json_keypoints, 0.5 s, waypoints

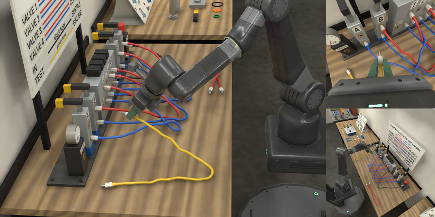R 612 272 154, 55 -22 -81, -37 -93 0, 15. Base. Camera 302 1563 1025, 13 -83 -54, -99 -13 -5
{"arm": {"points": [546.1, 297.8, 250.8, 618.2, 288.1, 153.9, 605.5, 255.8, 153.8]}, "base": [0.0, 0.0, 0.000]}

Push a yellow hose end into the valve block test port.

{"arm": {"points": [536.2, 172.3, 277.8, 610.5, 159.9, 183.9, 604.6, 140.8, 183.8]}, "base": [-0.3, 0.0, 0.000]}
